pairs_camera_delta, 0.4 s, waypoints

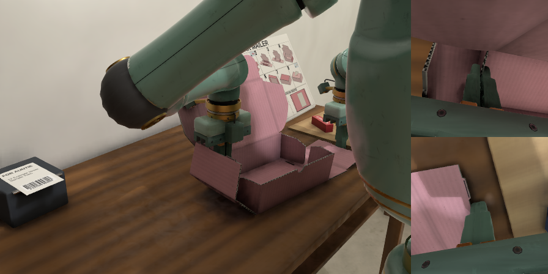R 347 22 1112, 1 92 39, 78 -25 58, 0. L 35 68 896, 0 93 38, 79 -23 56, 2. Base. Camera 463, 0 -92 -38

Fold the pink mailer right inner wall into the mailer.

R: position x=-4 y=-9 z=-7 rotation rx=-0.6 ry=-0.2 rz=+0.5 | L: position x=+0 y=+3 z=+1 rotation rx=-0.4 ry=+0.2 rz=-0.4 grip=-2 | base forward=+0 left=+0 turn_left=+0.0
